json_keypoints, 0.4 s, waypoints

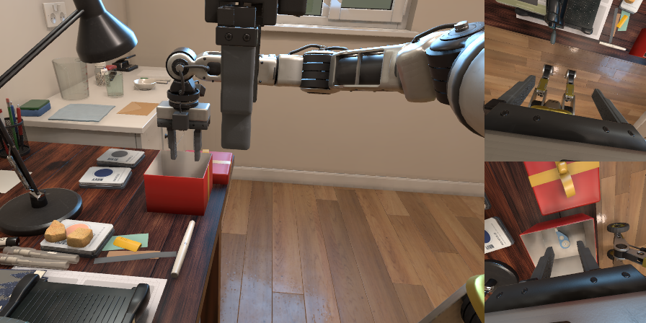R 499 -452 110, 0 0 -100, -100 -1 0, 45. L 341 -10 372, 0 0 -100, 0 -100 0, 110. Camera 322 288 467, 5 -90 -44, -100 -8 4
{"right": {"points": [499.3, -452.1, 229.8, 531.8, -451.8, 109.9, 467.2, -452.6, 109.8]}, "left": {"points": [341.3, -10.4, 492.2, 341.3, -75.4, 372.2, 341.2, 54.6, 372.1]}}

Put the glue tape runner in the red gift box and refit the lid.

{"right": {"points": [482.6, -535.2, 245.5, 515.3, -533.4, 125.6, 450.8, -537.3, 125.4]}, "left": {"points": [341.4, -10.4, 492.2, 341.4, -75.5, 372.2, 341.3, 54.5, 372.1]}}
